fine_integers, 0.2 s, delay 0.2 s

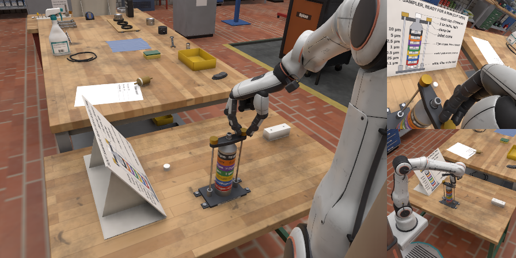R 526 -111 255, -1 1 -100, 74 68 0, 14, tips 21 48 176, 34 79 178, 9 87 178, -14 60 80, -31 59 72. Base. Camera -100 295 725, 78 -30 -55, -34 -94 3
52555,-11137,25529,-12577,-28687,-63,1356,2141,4825,17613,3428,7921,17771,895,8701,17809,-1445,6021,7989,-3111,5948,7229,0,0,0

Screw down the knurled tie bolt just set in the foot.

52651,-11191,25579,-16926,-26435,-16,33,2330,7138,16832,3159,6856,17380,837,7369,17219,-1479,6064,7981,-3047,5945,7208,-1,-2,-2
